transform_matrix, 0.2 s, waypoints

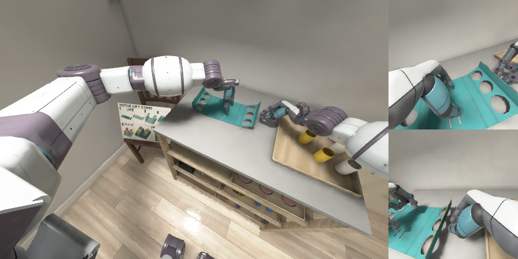R 790 -132 880, 4 66 -75, 100 -6 0, 0, tips 21 46 153, 24 71 155, 9 54 93. L 798 53 899, -2 -31 -95, -100 6 0, 42, tips 20 -16 153, 21 -100 155, 9 -55 93. Base. Head 22 52. Camera 208 28 1376, 57 23 -79, 38 -93 0
right matrix: 0.043 0.998 0.038 0.790 0.745 -0.057 0.665 -0.132 0.666 0.000 -0.746 0.880; gripper: 0.000; thumb: 0.021 0.046 0.153; index: 0.024 0.071 0.155; middle: 0.009 0.054 0.093
left matrix: -0.060 -0.998 -0.016 0.798 -0.948 0.062 -0.311 0.053 0.312 -0.004 -0.950 0.899; gripper: 0.042; thumb: 0.020 -0.016 0.153; index: 0.021 -0.100 0.155; middle: 0.009 -0.055 0.093
base: 0.000 0.000 0.000
head: 0.385 0.909

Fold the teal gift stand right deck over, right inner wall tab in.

right matrix: 0.044 0.998 0.039 0.790 0.745 -0.058 0.664 -0.131 0.665 0.000 -0.747 0.879; thumb: 0.021 0.045 0.153; middle: 0.008 0.055 0.093
left matrix: -0.061 -0.998 -0.012 0.799 -0.981 0.063 -0.182 0.068 0.182 0.001 -0.983 0.897; gripper: 0.053; thumb: 0.022 -0.008 0.153; index: 0.021 -0.108 0.155
head: 0.383 0.907
